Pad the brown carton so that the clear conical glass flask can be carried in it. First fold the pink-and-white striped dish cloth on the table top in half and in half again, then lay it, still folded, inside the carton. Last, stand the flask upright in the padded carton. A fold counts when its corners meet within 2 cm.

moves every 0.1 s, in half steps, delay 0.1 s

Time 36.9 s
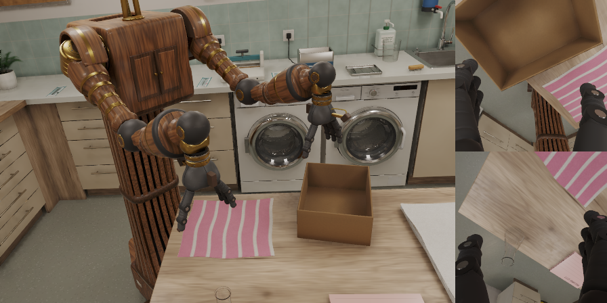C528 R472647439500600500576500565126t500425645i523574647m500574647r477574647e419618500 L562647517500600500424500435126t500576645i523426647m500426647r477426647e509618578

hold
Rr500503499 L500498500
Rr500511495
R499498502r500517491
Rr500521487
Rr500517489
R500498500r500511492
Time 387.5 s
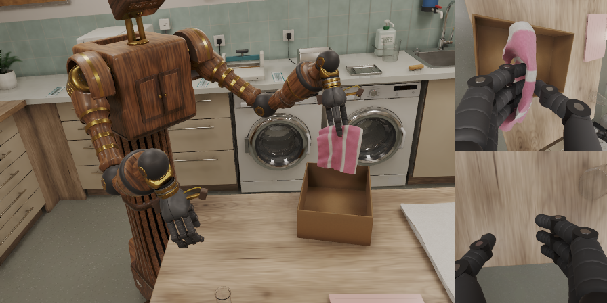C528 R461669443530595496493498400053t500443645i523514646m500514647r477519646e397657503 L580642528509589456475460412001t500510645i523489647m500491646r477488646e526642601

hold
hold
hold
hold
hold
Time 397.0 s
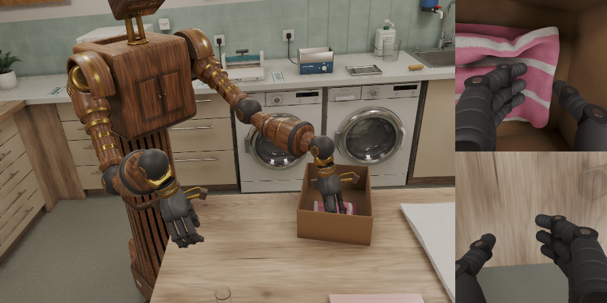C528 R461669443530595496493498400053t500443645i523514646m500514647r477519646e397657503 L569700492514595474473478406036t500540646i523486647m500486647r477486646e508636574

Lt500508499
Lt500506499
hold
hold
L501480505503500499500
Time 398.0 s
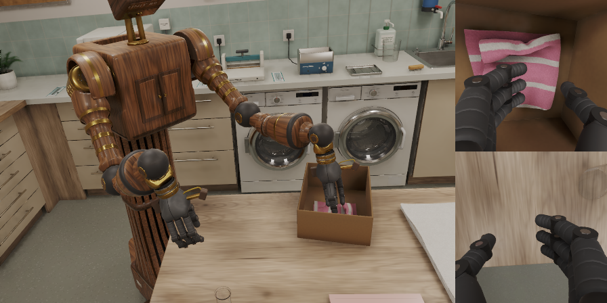C528 R461669443530595496493498400053t500443645i523514646m500514647r477519646e397657503 L571689500518596480472485405045t500549645i523486647m500486647r477485646e506642577

L507482560510498487500
L507486562510500487500
L508488565510500487500
L508488561510500487500
L505490547508498491500
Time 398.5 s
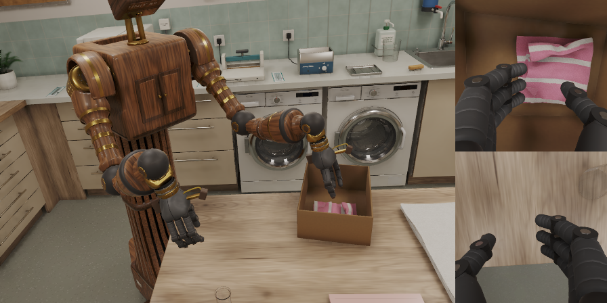C528 R461669443530595496493498400053t500443645i523514646m500514647r477519646e397657503 L573685515529595487472496404045t500549645i523486647m500486647r477485647e502652585

L504494533506498494500
L503496515
hold
hold
hold
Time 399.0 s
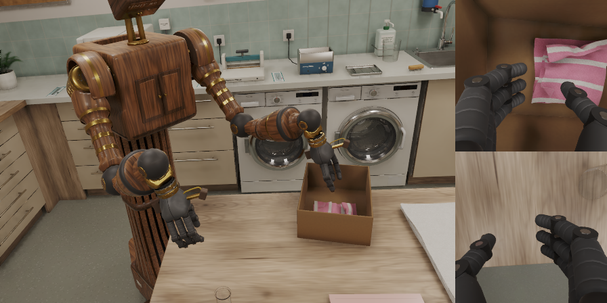C528 R461669443530595496493498400053t500443645i523514646m500514647r477519646e397657503 L574684521533594491472500404045t500549645i523486647m500486647r477485647e501656588

L499520495505494499500
L499540486512488495500
L501546482513486494500
L503546483510486494500
L503542490506490497500
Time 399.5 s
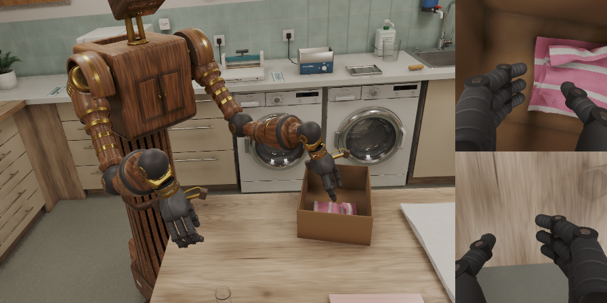C528 R461669443530595495493497400053t500443645i523514646m500514647r477519646e397657503 L574692519536593501481509402045t500549645i523486647m500486647r477485646e500653584

L507530500
L511520502
L515514502
L518506501
L519502500
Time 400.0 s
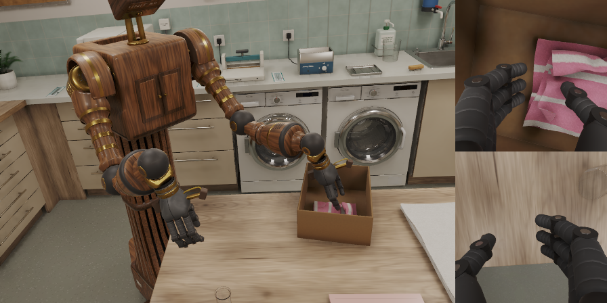C528 R461669443530595495493497400053t500443645i523514646m500514647r477519646e397657503 L577700518537593504484511402045t500549645i523486647m500486647r477485646e501650582

L522500499
L521500501
L521498501
L520500502
L520500502
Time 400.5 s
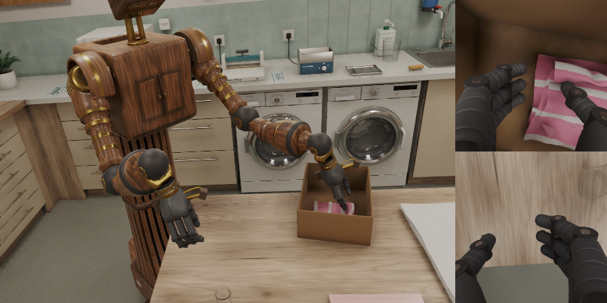C528 R461669443530595496493497400053t500443645i523514646m500514647r477519646e397657503 L583700518537593504484511402045t500549645i523486647m500486647r477485646e505646581

L520500502
L521500501
L521500501
L520500502
L521498501
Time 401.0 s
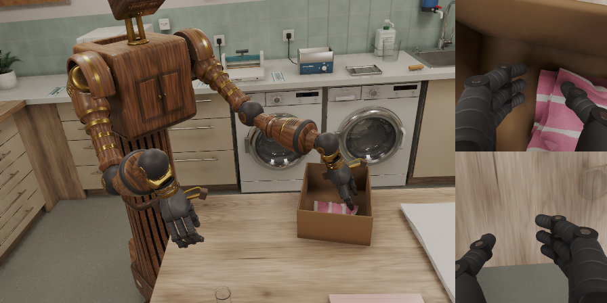C528 R461669443530595496493497400053t500443645i523514646m500514647r477519646e397657503 L589700518537593504484511402045t500549645i523486647m500486647r477485646e510641580

L516488500
L511476502
L502466504
L492458505499502502500
L473462507496506507500
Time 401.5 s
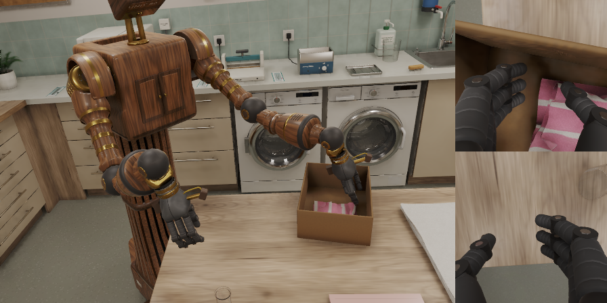C528 R461669443530595496493498400053t500443645i523514646m500514647r477519646e397657503 L591693519536593503483510402045t500549645i523486647m500486647r477485646e512638580

L455472509494508510500
L446478510495510513500
L444480509494512515500
L452484507495510513500
L465490505497506510500
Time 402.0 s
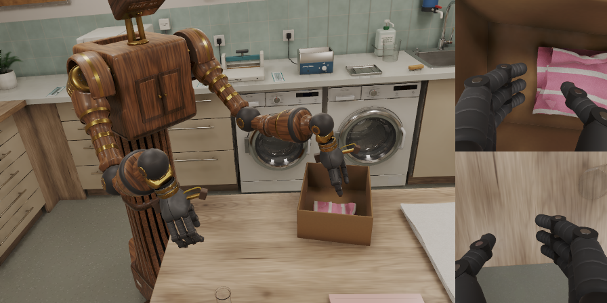C528 R461669443530595496493498400053t500443645i523514646m500514647r477519646e397657503 L578687521526596495474502404045t500549645i523486647m500486647r477485646e507650586

L480496502
L493498500499502502500
hold
hold
Lt500489500i500496500m500497500r500496500
Lt500488501i500495501m500495501r500495501
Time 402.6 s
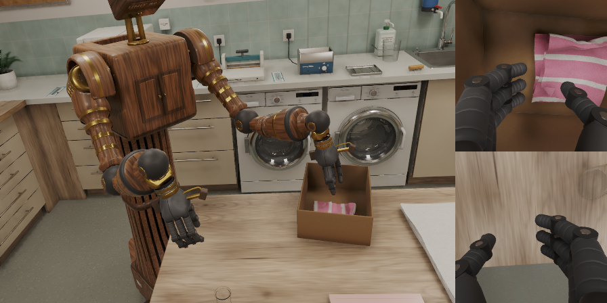C528 R461669443530595496493498400053t500443645i523514646m500514647r477519646e397657503 L575687521524597493472500404045t500549645i523486647m500486647r477485646e506651587

Lt500492502i500493502m500493502r500493502
Lt500493502i500493502m500493502r500492502
Lt500493501i500493501m500494501r500493501
Lt500491500m500495500r500494500
Lt500491500i500495500m500495500r500494500
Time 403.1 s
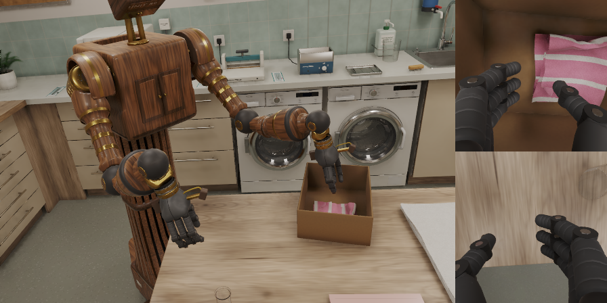C528 R461669443530595496493498400053t500443645i523514646m500514647r477519646e397657503 L575687521524597493472500404041t500536647i523476649m500477649r477476648e506651587

Lt500491500i500495500m500495500r500494500
Lt500492500i500494500m500494500r500494500
Lt500492500i500494500m500494500r500494500
Lt500491500i500494500m500494500r500494500
Lt500491500i500494500m500494500r500494500
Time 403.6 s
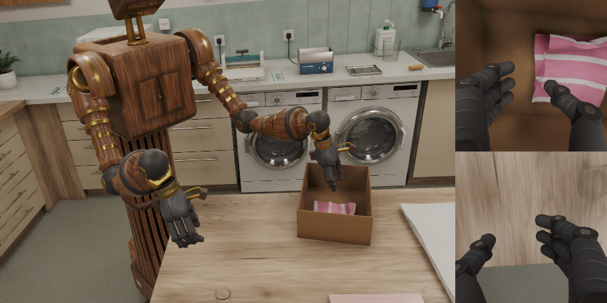C528 R461669443530595496493498400053t500443645i523514646m500514647r477519646e397657503 L575687521524597493472500404038t500525647i523469649m500469649r477467648e506651587

L498500499502500501500t500491499i500494500m500494500r500494500
L492508486503504506500t500491499i500495500m500494500r500494500
L486516473505510512500t500491498i500495499m500495499r500494499
L480522463505514515500i500495499m500495499r500495499
L479526457507514516500t500496499i500495499m500495499r500495499
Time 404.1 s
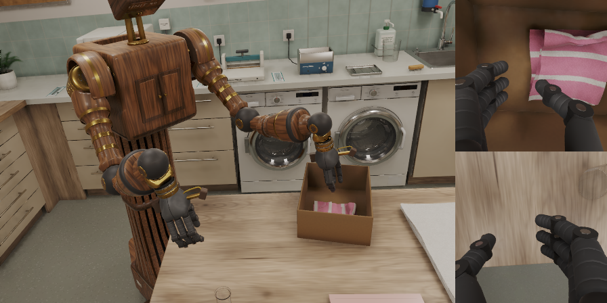C528 R461669443530595495493497400053t500443645i523514646m500514647r477519646e397657503 L573689517517598495467501406033t500512646i523461648m500461648r477459648e507646582

L480526463508512514500i500494499m500494499r500494499
L483526469505512512500i500494499m500494499r500494499
L488526481502508508500i500494499m500494499
L495524492m500495500
L498524499m500497500
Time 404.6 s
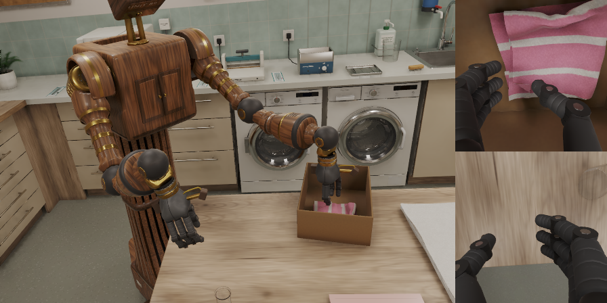C528 R461669443530595496493497400053t500443645i523514646m500514647r477519646e397657503 L568697509506600500458502409039t500510645i523453647m500453647r477452647e510634575

L500520500500500500500
L500512500i500499500
hold
hold
hold
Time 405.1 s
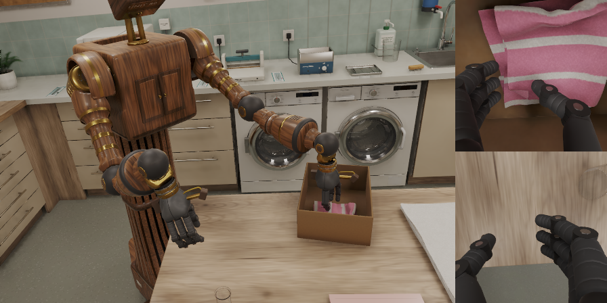C528 R461669443530595496493498400053t500443645i523514646m500514647r477519646e397657503 L568701508506600500458502409041t500510645i523451647m500451647r477451647e510633574

L499502506
L499504509503500499500
L498502511
L494500510
L493502512
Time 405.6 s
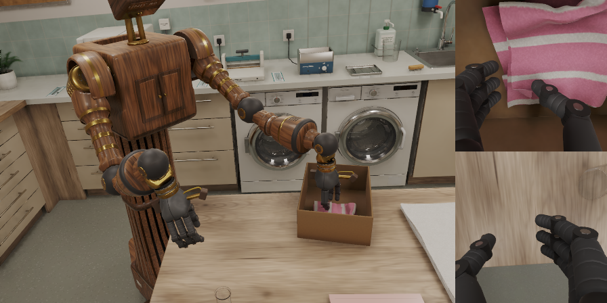C528 R461669443530595496493498400053t500443645i523514646m500514647r477519646e397657503 L568702511506600501458503409041t500510645i523451647m500451647r477451647e509637576

L493500512
L493498512
L492496509
L492496509
L493496508
